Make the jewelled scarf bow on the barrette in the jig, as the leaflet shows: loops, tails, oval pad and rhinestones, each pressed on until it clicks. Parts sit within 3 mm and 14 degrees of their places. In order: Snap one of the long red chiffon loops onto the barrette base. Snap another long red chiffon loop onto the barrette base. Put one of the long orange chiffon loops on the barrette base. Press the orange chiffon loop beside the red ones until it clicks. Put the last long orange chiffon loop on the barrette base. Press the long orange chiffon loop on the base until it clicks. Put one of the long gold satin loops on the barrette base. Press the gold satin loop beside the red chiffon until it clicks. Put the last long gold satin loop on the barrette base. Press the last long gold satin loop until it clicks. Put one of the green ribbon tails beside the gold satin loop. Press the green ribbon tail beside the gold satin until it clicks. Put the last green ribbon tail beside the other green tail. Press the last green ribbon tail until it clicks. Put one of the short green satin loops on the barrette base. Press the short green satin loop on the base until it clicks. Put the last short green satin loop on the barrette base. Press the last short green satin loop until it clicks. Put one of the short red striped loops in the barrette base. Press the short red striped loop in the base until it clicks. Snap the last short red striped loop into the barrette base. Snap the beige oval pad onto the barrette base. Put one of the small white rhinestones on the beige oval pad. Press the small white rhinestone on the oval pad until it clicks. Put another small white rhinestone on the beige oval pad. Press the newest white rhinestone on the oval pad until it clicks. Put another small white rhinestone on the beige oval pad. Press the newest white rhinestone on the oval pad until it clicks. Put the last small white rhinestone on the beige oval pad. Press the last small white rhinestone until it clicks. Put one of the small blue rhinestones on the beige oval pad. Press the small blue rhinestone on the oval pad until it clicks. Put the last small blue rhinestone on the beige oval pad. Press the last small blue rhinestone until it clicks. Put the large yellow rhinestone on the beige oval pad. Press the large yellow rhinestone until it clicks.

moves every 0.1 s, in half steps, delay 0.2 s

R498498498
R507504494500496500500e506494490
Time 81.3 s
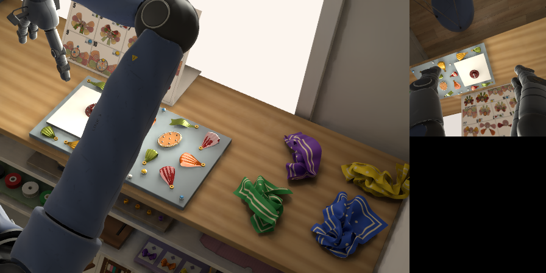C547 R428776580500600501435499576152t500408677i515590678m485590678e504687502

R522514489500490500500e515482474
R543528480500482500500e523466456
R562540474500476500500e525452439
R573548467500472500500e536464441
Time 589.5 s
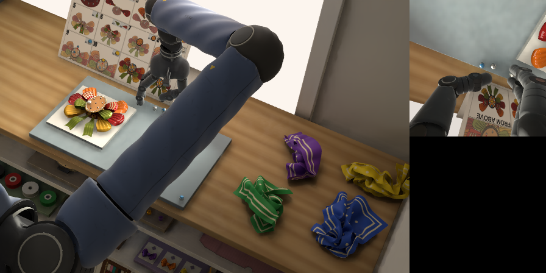C547 R507838608500600501401500515041t500516658i515579679m485580678e548710514

R481446490
R465454483e490474492
R451472474
R444488469
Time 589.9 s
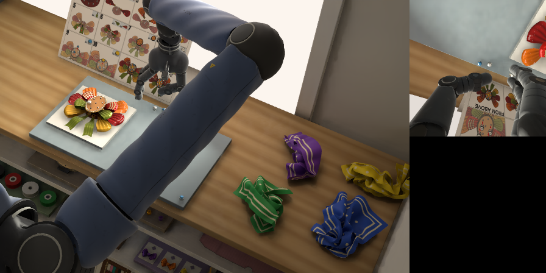C547 R504828607500600501401500515041t500516658i515579679m485580678e546705511

R444494469
R441496466
R439496464e493496504
R439498466
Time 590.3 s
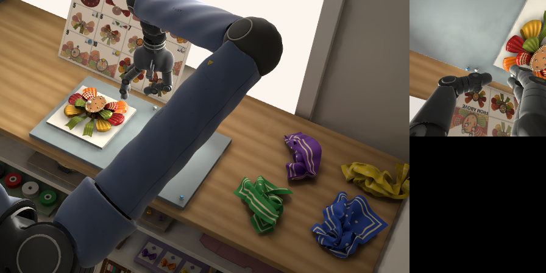C547 R493826601500600501401500515041t500516658i515579679m485580678e545703511

R444498469
R453502474498502502500
R462506478
R476508485
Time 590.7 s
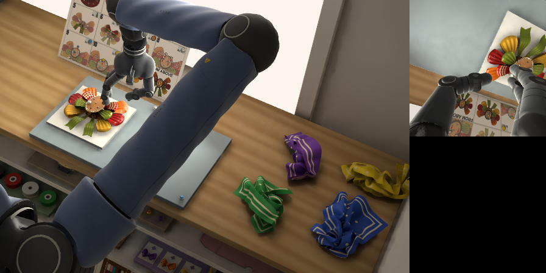C547 R480826594500600501401500515041t500516658i515579679m485580678e543702512

R488508492
hold
R498500498
hold
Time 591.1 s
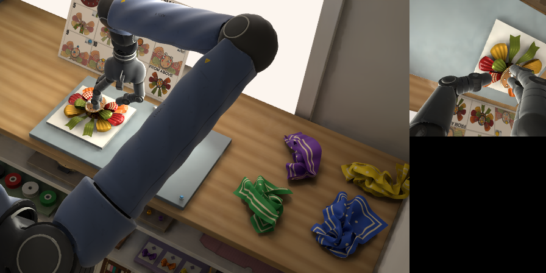C547 R477828591499600500401499516041t500516658i515579679m485580678e544704513

hold
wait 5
R498500500e496498501
hold
R498500498
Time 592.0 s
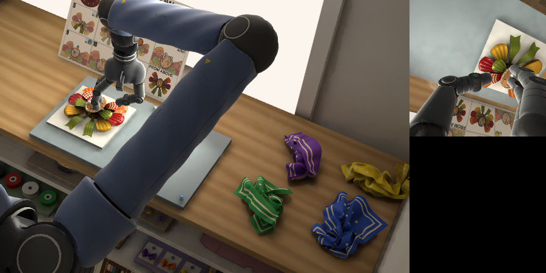C547 R477829591499600500401499516041t500516658i515579679m485580678e543703513

hold
R498502498
R498502498
hold
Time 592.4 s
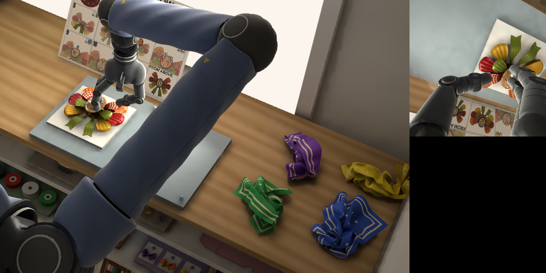C547 R477829591499600500401499516041t500516658i515579679m485580678e543703513

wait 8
R498500498
hold
R498500500
R498500500
